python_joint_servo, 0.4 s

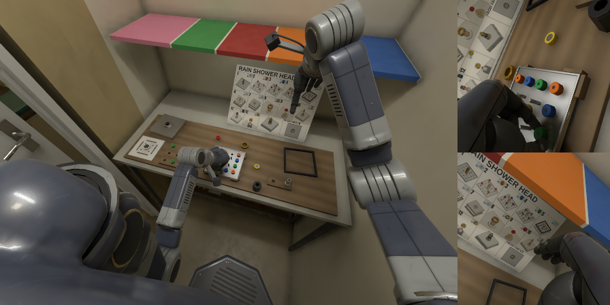R joints -8 76 -36 71 19 -106 40, 591 16 372, 0 0 -100, 100 0 0, 96, tips 15 -12 123, 21 106 124, 4 106 125, -13 107 122, -28 104 102. L joints 19 2 -9 102 16 -68 -45, 466 228 41, 11 19 -98, -87 50 0, 4, tips 15 -33 124, 16 -59 125, 7 -45 63, -10 -43 56, -22 -42 50. Torso joints 655. Camera 101 29 689, 56 24 -79, 39 -92 0
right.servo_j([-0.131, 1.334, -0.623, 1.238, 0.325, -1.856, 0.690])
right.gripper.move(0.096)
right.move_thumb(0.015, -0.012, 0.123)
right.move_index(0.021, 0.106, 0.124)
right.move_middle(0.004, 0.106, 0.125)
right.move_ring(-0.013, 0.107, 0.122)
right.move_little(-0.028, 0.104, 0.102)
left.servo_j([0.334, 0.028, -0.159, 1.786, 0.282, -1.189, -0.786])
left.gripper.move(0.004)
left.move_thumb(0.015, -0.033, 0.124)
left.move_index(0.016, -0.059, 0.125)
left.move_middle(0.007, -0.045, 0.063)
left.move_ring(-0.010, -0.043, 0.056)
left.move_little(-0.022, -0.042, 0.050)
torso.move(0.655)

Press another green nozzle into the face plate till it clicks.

right.servo_j([-0.131, 1.334, -0.623, 1.240, 0.326, -1.859, 0.690])
left.servo_j([0.333, 0.036, -0.158, 1.798, 0.282, -1.210, -0.779])
left.gripper.move(0.010)
left.move_thumb(0.015, -0.028, 0.124)
left.move_index(0.016, -0.063, 0.125)
left.move_ring(-0.011, -0.044, 0.055)
